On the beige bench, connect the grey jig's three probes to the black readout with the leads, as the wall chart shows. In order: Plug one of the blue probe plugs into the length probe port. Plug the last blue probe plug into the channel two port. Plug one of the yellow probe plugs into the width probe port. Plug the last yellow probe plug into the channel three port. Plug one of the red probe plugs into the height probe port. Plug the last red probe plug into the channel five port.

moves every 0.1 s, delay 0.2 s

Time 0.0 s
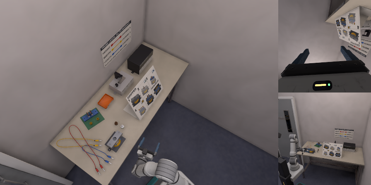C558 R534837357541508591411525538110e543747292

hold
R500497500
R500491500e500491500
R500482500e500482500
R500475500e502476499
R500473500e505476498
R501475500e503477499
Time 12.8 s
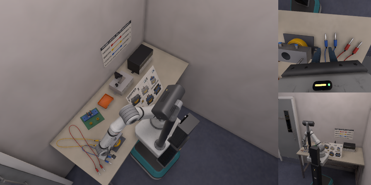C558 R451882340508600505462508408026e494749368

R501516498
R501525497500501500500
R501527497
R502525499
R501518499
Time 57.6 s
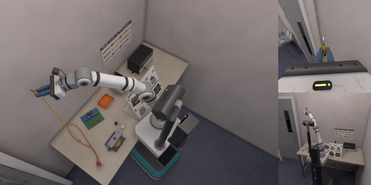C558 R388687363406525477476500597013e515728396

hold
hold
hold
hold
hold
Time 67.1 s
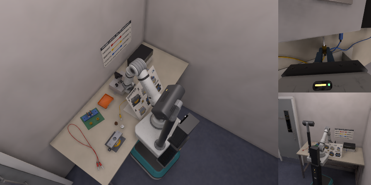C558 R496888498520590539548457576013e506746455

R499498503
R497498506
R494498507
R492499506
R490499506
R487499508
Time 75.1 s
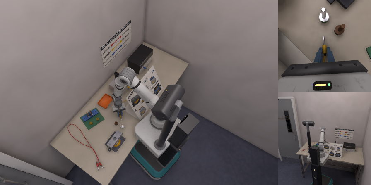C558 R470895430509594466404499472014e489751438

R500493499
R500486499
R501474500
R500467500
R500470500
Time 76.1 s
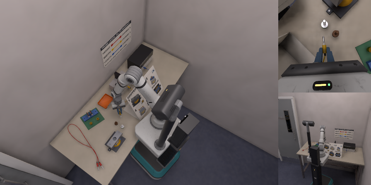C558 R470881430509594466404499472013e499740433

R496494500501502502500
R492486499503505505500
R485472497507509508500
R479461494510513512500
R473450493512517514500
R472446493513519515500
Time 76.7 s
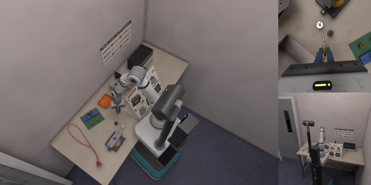C558 R465873429499596472402493481013e504736429

R474447494513519514500
R477452498513518512500
R479454509510519511500
R482454522508520511500
R494458542504521510500
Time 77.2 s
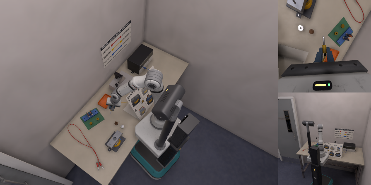C558 R452847426470595499405470507013e529723413

R507463556502521508500
R522469562500521506500
R532473561500521503500
R538476559500521502500
R538477559500521502500
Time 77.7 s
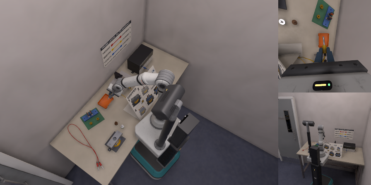C558 R454828450459590516419456538013e545720410

R539477559500521502500
R541476559500521502500
R542475560500521502500
R542475561500521501500
R541475562500520501500
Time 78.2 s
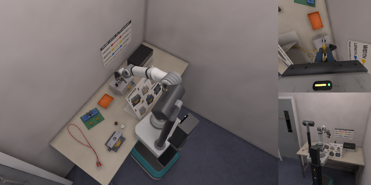C558 R473816480463588529440454565013e554720407

R541476562501520501500
R542479561501521502500
R543483561500522502500
R544491561499522502500
R546501560499523502500
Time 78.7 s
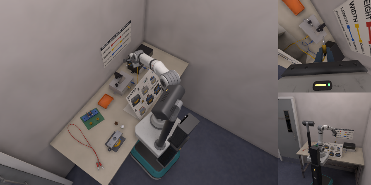C558 R493803512472587541468452581013e552720411

R547512557498523503500
R548521554497523504500
R547531549496521505500
R546541545495521506500
R543548540495520506500
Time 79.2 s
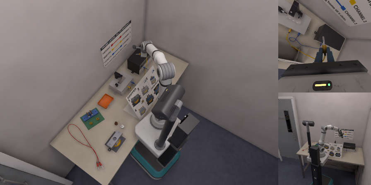C558 R516807541485588545505455589013e548722428

R541551538496520507500
R540552536496519507500
R539553533496518508500
R531557526496514507500
R521561518495511507500
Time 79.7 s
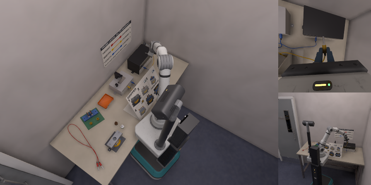C558 R537830561489590542539465585013e550731453

R509564510495506507500
R502563506495502506500
R498560503496500505500
R496556501497500504500
R496552501
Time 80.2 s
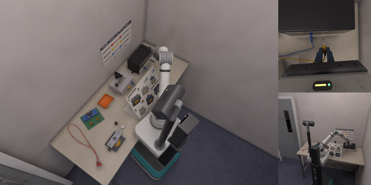C558 R544861569484592535553478582013e554746474

R497547502499500501500
R498537502
R498526501
R499513500
R500504500501500500500
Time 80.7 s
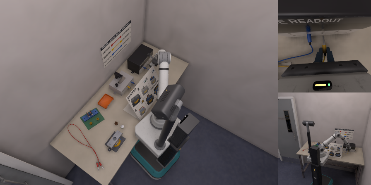C558 R542885570481593533554482582013e554760487

hold
hold
hold
R497500502
R494500504
R492500505499501499500
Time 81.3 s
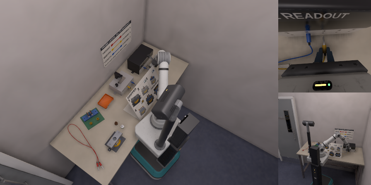C558 R542887570481592534554481582013e554762489

R491500505
R490499506500500500500
R488499507
R486500509
R487500508
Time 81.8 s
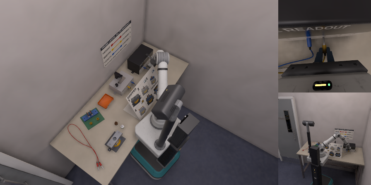C558 R538887572482593533555482582013e551764490

R487500507
R485500509
hold
hold
hold
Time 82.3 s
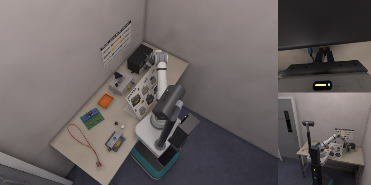C558 R534887575482593533554481582013e548766491

hold
R496500501
R499500499
R500500498
R501500497
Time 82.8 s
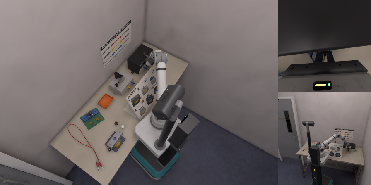C558 R533887575482593533554481582013e548766491

hold
hold
R500499498499500500514
R499499498499500500508
hold
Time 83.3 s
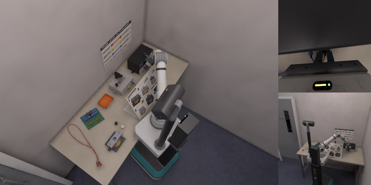C558 R533887575482592534555481582013e549765491

R500500500
hold
hold
hold
hold
R502492498
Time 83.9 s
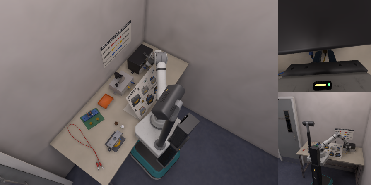C558 R533887575482593533555482582021e548765491

R504482495500500500505
R508466493
R510454492501499500500
R512443493502499499500
R513437493503499498500
R512434492504499496500
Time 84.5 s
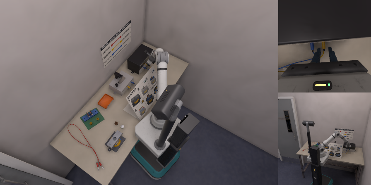C558 R536875573482592534554481582026e550757485

R508436489505498494500
R494451477504494494500
R480470463502489495500
R468488451499484496500
R461498445498481497500
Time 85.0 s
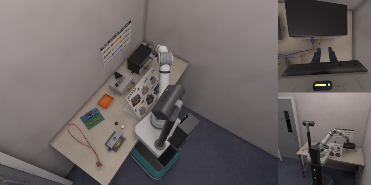C558 R539844567486591540549471582026e551739466

R458504442497480497500
R458505440497480496500
R459503441497480496500
R460502442497481497500
R461502444498481497500
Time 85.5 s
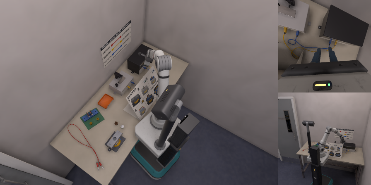C558 R521842539481593533519471594026e546729448

R462503445498482496500
R461502448498482496500
R461501449498482496500
R461500448498481496500
R461499446498481496500
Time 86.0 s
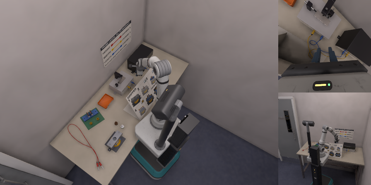C558 R502843510479595524486473595026e542724434

R461500443498481496500
R461501441498481496500
R463500440498480496500
R465499440499480496500
R466500439499480496500
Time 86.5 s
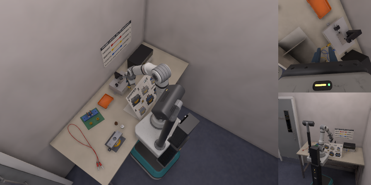C558 R484843482481597515454478586026e540722423

R467503438499480497500
R470504439499481497500
R474505439499481498500
R475506436499480499500
R476509432499480500500
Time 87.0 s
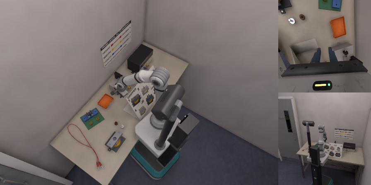C558 R468844451484598509427482565026e537721415

R477511428499480500500
R480513427498479500500
R481513427498479500500
R482514429498479500500
R482513429498479500500
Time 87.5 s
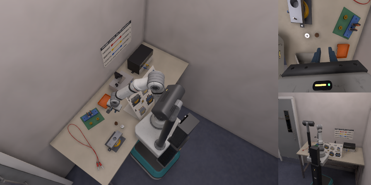C558 R458848416483599503408483536026e531722409

R482513429498479500500
R483512428498480499500
R483512427498480499500
R482512427499479499500
R482513429499479499500
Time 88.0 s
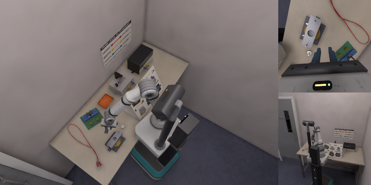C558 R450855381485599496401485502026e519727398

R482517432499479498500
R483523436499479498500
R484529444499480498500
R485533452500482499500
R485536461500484499500
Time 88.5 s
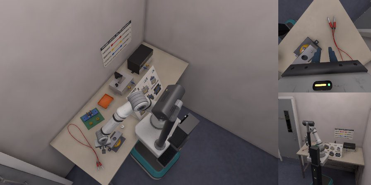C558 R442862346490599491407488466026e505736381

R485537468500485499500
R489531477499489499500
R493521485499493500500
R497510492500496500500
hold
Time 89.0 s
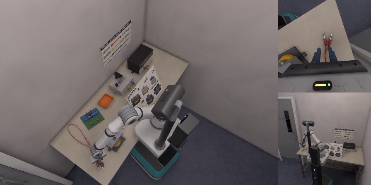C558 R436879327496599490419491442026e492752367

R500501500
hold
hold
hold
R503507497501499499500
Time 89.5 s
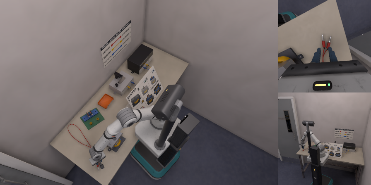C558 R435882325496599490421491439026e490754365

R507515494502498497500
R511524490503498495500
R511528489504497495500
R508527493
R502520498501499499500
